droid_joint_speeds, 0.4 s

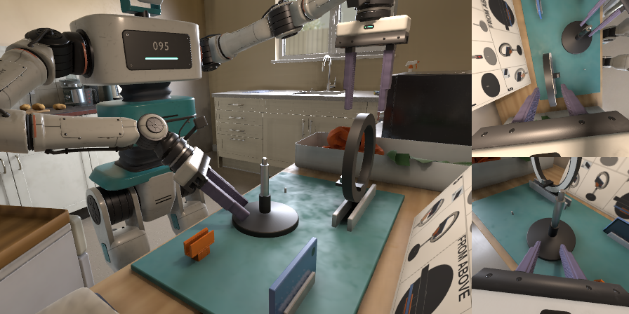R joints 60 45 -91 121 -153 47 -132, 459 -29 863, 50 50 -70, 71 -71 0, 50. L joints 105 12 -99 36 104 -98 -58, 627 188 1080, 0 0 -100, -99 -14 0, 56. Torso joints 390. Base. Camera 874 -452 1161, -68 67 -29, 71 70 -4

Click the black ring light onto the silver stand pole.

[0.00, 0.00, 0.00, 0.00, 0.00, 0.00, 0.00, 0.61, -0.05, 0.03, 0.01, 0.07, -0.03, 0.05, 0.04, 0.56, 0.000, 0.000, 0.000, 0.000]
